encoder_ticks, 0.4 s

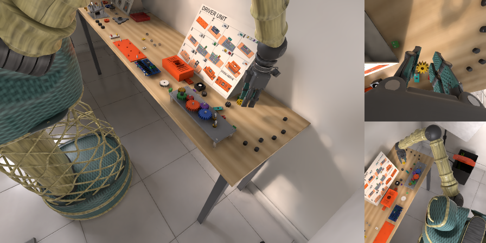R joints 142 31 -6 101 -32 -39 39, 705 -506 75, 0 0 -100, -62 -78 0, 31. Torso joints 563. Base. Camera 128 -789 568, 42 50 -75, 81 -58 7
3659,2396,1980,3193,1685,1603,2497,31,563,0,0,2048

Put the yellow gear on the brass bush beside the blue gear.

3796,2420,1911,3333,1615,1612,2412,20,563,0,0,2048
